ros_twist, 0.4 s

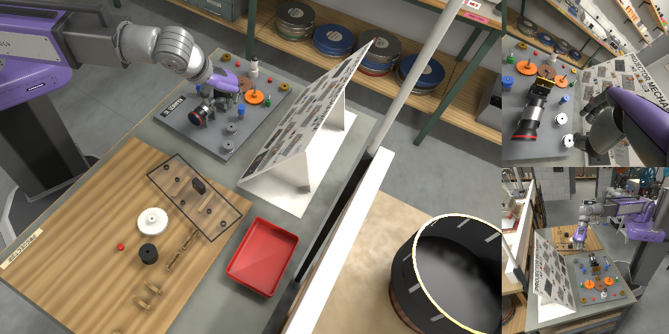R 493 467 160, 5 -6 -100, 13 99 -5, 30, tips 15 25 122, 23 70 123, 6 70 123, -9 32 78, -18 32 70. Base. Camera 1033 111 842, -42 37 -83, 59 80 6

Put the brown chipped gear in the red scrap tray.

twist: {linear: {x: -0.152, y: 0.186, z: -0.006}, angular: {x: 0.06, y: 0.04, z: -0.28}}
gripper: {position: 0.030}
thumb: {thumb_x: 0.000, thumb_y: 0.000, thumb_z: 0.000}
index: {index_x: 0.000, index_y: 0.000, index_z: 0.000}
middle: {middle_x: 0.000, middle_y: 0.000, middle_z: 0.000}
ring: {ring_x: 0.000, ring_y: 0.000, ring_z: 0.000}
little: {little_x: 0.000, little_y: 0.000, little_z: 0.000}
cmd_vel: {linear: {x: 0.000, y: 0.000}, angular: {z: 0.000}}
